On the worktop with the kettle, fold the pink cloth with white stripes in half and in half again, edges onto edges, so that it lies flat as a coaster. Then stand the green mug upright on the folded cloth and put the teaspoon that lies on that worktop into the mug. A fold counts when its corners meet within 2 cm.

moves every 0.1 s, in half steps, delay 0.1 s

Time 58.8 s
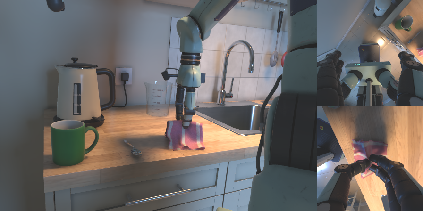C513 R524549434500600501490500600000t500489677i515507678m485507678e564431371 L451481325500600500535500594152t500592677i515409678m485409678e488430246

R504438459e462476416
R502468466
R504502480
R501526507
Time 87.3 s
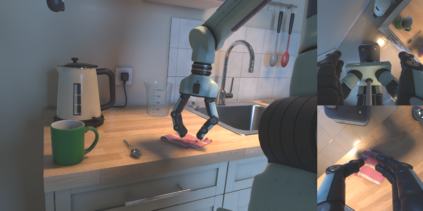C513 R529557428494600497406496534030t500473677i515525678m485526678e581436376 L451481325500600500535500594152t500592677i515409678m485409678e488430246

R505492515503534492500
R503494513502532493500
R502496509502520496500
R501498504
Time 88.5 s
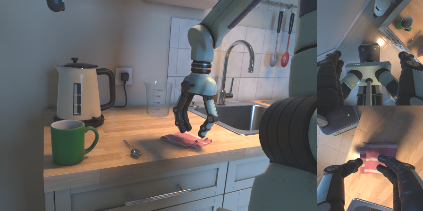C513 R531557432497600500430498571042t500467677i515531678m485531678e576434375 L451481325500600500535500594152t500592677i515409678m485409678e488430246

R505504496501534507500
R504502499501534507500
R504504499500536506500
R503504497500536506500
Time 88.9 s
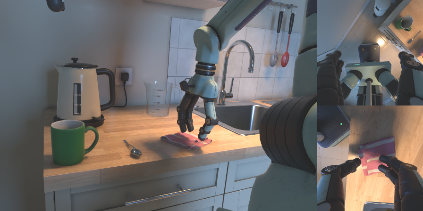C513 R531557431492600502451494587049t500463677i515535678m485535678e581435374 L451481325500600500535500594152t500592677i515409678m485409678e487430246

R503504497501536507500
R504502499502534506500
R506504498501534507500
R503504497501536507500
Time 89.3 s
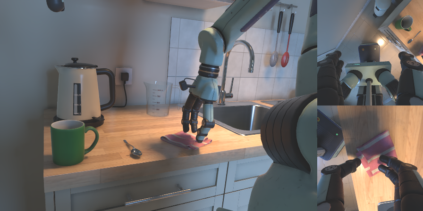C513 R532558431489599505475492597049t500463677i515535678m485535678e583435372 L451481325500600500535500594152t500592677i515409678m485409678e487430246

R503504497501536507500
R503504497500534506500e513500494
R503506497500534506500
R503510497501526504500
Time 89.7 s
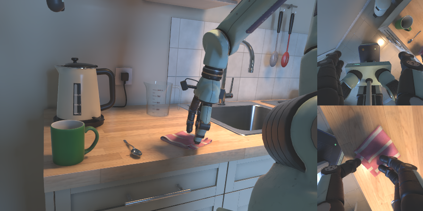C513 R533559431486599509502491600049t500463677i515535678m485535678e586435370 L451481324500600500535500594152t500592677i515409678m485409678e487430246

R504514499503516503500
R502520499501508502500
R502522499
R500514500
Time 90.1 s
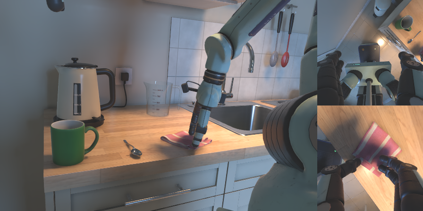C513 R533562430485598512516491598049t500463677i515535678m485535678e584434370 L451481324500600500535500594152t500592677i515409678m485409678e488430246

hold
hold
R500506500
hold
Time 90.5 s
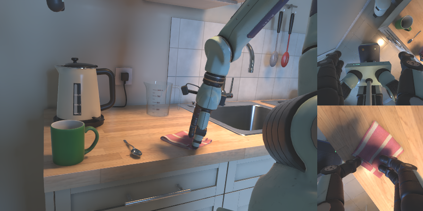C513 R533563430485598511516492598048t500464676i515535678m485535678e583434371 L451481324500600500535500594152t500592677i515409678m485409678e487430246

R503506503502504499500t500496501i500504500m500503500
R505506506500510500500t500495501
R505506506500510500500t500494501i500503500
hold
hold
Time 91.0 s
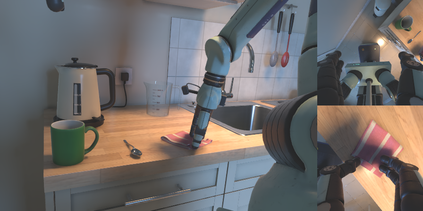C513 R534563431485598510521493598053t500462676i515538678m485537678e582434371 L451481324500600500535500594152t500592677i515409678m485409678e488430246

Rt500496501
Rm500501500
R500506500503502500500t500494501i500502500m500502500
R503506500502506499500t500493501m500503500
R504506502502508499500m500502500
R503506503502506499500t500493501
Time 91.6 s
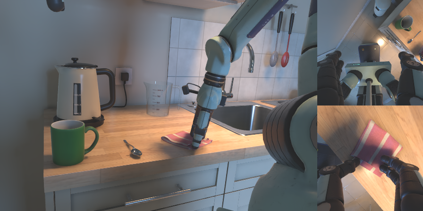C513 R534563431485598511523493597056t500460676i515539678m485539678e582434371 L451481324500600500535500594152t500592677i515409678m485409678e488430246

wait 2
Rt500494502
hold
R500502497
R499496498t500495501
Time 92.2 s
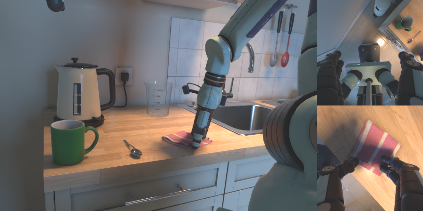C513 R535563432486598511526493596059t500458677i515540678m485540678e582434371 L451481324500600500535500594152t500592677i515409678m485409678e488430246

R500486500
R501476502t500499500
R500476500502492499500t500503499i500498500m500498500
R497484500500478497500t500508498i500495499m500496499
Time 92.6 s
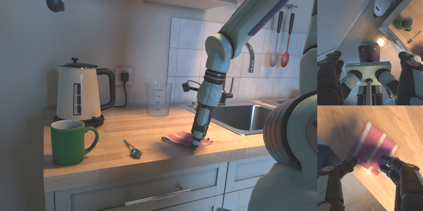C513 R535560431486598512526492596064t500453678i515540678m485540678e585434369 L451481325500600500535500594152t500592677i515409678m485409678e488430246

R494492502499468496500t500502499i500501500m500501500
R494496502498464494500t500501500i500502500m500501500
R496496501499464493500t500500501m500503500
R494494500500464494500t500501500
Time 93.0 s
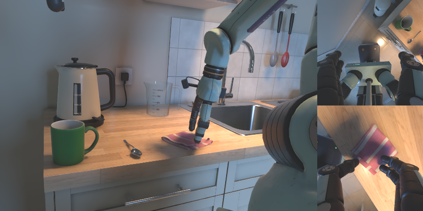C513 R534558432487599508506492600059t500458676i515539678m485539678e586435370 L451481325500600500535500594152t500592677i515409678m485409678e488430246

R494494500500464494500m500501500e501504510
R496494501499464493500
R494494502499464493500
R494494500498464494500
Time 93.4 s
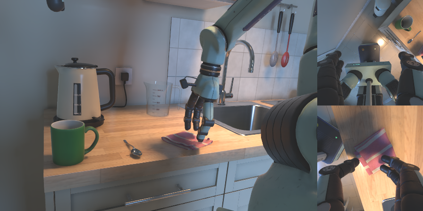C513 R533557432490599505479492597059t500459677i515540678m485540678e585435372 L451481325500600500535500594152t500592677i515409678m485409678e487430246

R494494500499464496500
R496494501500464494500
R496494501499464493500
R493494501499464493500
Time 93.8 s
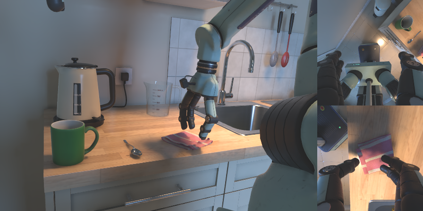C513 R532556432493600502454494588059t500459677i515540678m485540678e582435373 L451481325500600500535500594152t500592677i515409678m485409678e488430245

R493494501500464494500
R496494501500464494500
R496494501498464494500
R494494500499464493500e485500505
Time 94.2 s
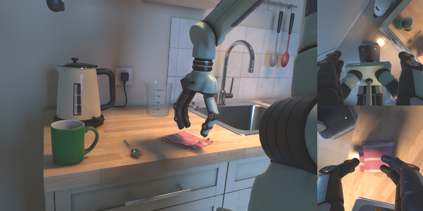C513 R531554432497600501432497573059t500459677i515540678m485540678e579434374 L451481325500600500535500594152t500592677i515409678m485409678e488430245

R494496500500472494500
hold
hold
hold
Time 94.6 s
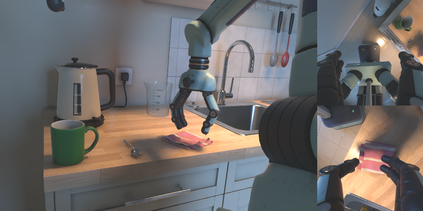C513 R530554432500600500419500558059t500459677i515540678m485540678e576434375 L451481325500600500535500594152t500592677i515409678m485409678e488430246

R489464494t500498500i500502500m500502500
R475426487t500495500i500506500m500505500
R463406482500498500500t500491500i500509500m500508500
R449412475t500489500i500511500m500511500
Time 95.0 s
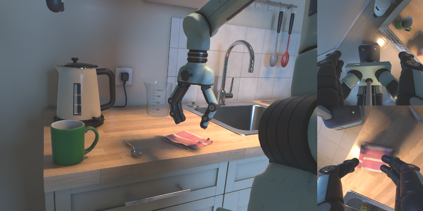C513 R528546431500600500419500558062t500457677i515541678m485542678e583436374 L451481325500600500535500594152t500592677i515409678m485409678e487430246

R426438466500498500500t500489500i500511500m500512500
R408466458498498501500t500489500i500512500m500512500
R400486452497496500500t500489500i500512500m500511500
R399494450i500508500m500508500
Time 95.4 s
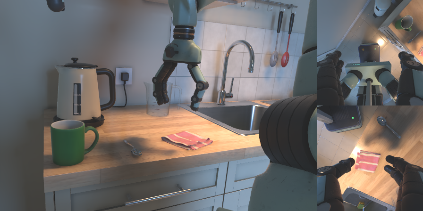C513 R513533424500600501418499557088t500444677i515554678m485555678e581435373 L451481325500600500535500594152t500592677i515409678m485409678e487430246

R397498451500498500500
R399500453501498502500
R400500452501496502500
R400498452500496503500
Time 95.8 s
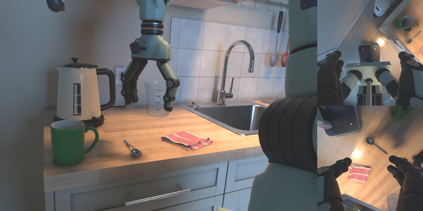C513 R492532414501600500417501555103t500436677i515562678m485562678e562431371 L451481325500600500535500594152t500592677i515409678m485409678e488430246

R400498452
R399500453498498501500e409498468
R399500453498496501500e409502465
R400500452
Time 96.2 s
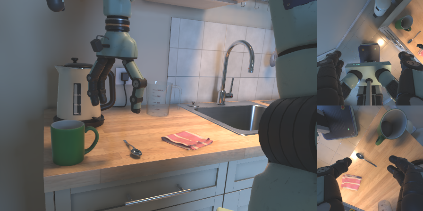C513 R471532404501600500416501554103t500436677i515562678m485562678e543430366 L451481325500600500535500594152t500592677i515409678m485409678e488430246

R410500456501498502500
R420500463501498502500
R441498472500498503500
R463500482
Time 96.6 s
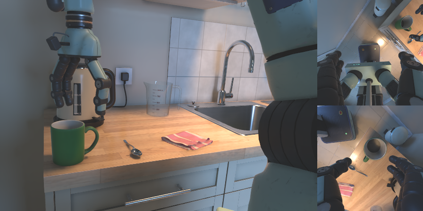C513 R451532395501600500414501552103t500436677i515562678m485562678e526432359 L451481325500600500535500594152t500592677i515409678m485409678e488430246

R482500492
hold
hold
hold
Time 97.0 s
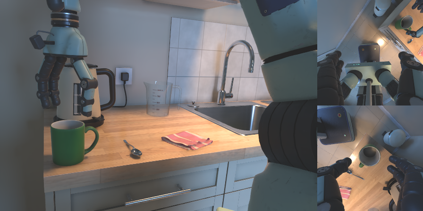C513 R446532392500600500414500552103t500436677i515562678m485562678e522433358 L451481325500600500535500594152t500592677i515409678m485409678e488430246

R501516502
R500536500
R500550497
R500554497
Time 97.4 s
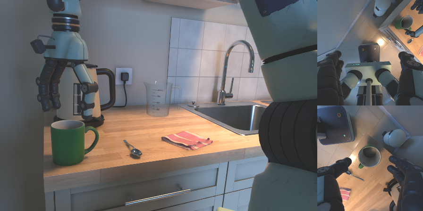C513 R446536392500600500414500551103t500436677i515562678m485562678e521434358 L451481325500600500535500594152t500592677i515409678m485409678e487430246

R500556497
R500554497
R500546497
R500534497
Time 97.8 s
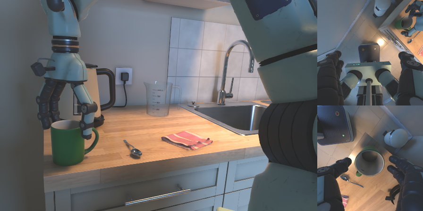C513 R446548392500600500414500551103t500436677i515562678m485562678e517436359 L451481325500600500535500594152t500592677i515409678m485409678e488430245

R500518500
hold
hold
hold
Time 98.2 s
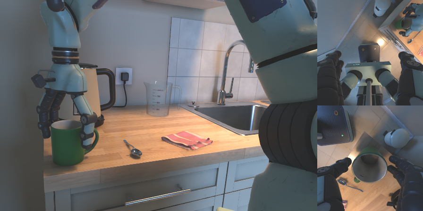C513 R446552391500600500414500552103t500436677i515562678m485562678e515437359 L451481325500600500535500594152t500592677i515409678m485409678e488430245

Rt500506500i500497500m500496500
Rt500510500i500494500m500493500
Rt500513500i500490500m500490500
Ri500489500m500489500
Ri500488500m500488500
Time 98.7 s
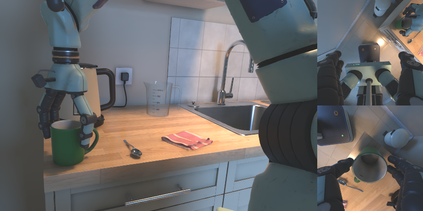C513 R446552391500600500414500552089t500445677i515557678m485556678e515437359 L451481325500600500535500594152t500592677i515409678m485409678e488430246

Rt500503500i500488500m500488500
Rt500498500i500488500m500488500
Rt500503500i500500499m500499500
Rt500511499i500498499m500497499
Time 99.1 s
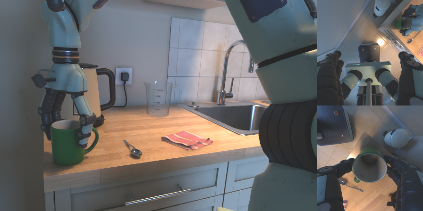C513 R446552391500600500414500552073t500449677i515544678m485544678e515437359 L451481325500600500535500594152t500592677i515409678m485409678e488430246

Rt500520497i500494498m500494498
Ri500490498m500490498
Rt500519497i500484498m500484498
Rm500483498
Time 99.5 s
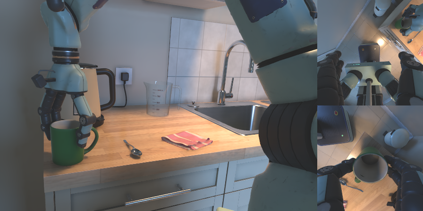C513 R446552391500600500414500552069t500453676i515544678m485545678e515437359 L451481325500600500535500594152t500592677i515409678m485409678e488430246

R500498500
Rm500484498
hold
R503484500
R505460503
R519440510
R540432521
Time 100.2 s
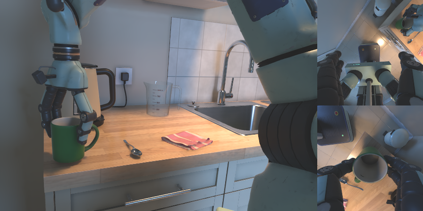C513 R446549392500600500414500552069t500453676i515544678m485545678e517436359 L451481325500600500535500594152t500592677i515409678m485409678e487430246

R563446536
R582472549
R594492554
R598498555
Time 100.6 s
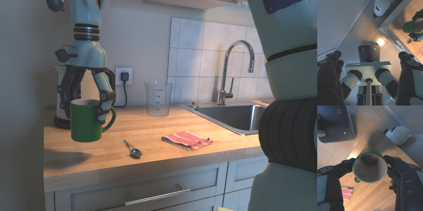C513 R459539399499600500414499551069t500453676i515544678m485545678e531432363 L451481325500600500535500594152t500592677i515409678m485409678e487430246

R598500555
R598500555
R597500557
R597498557
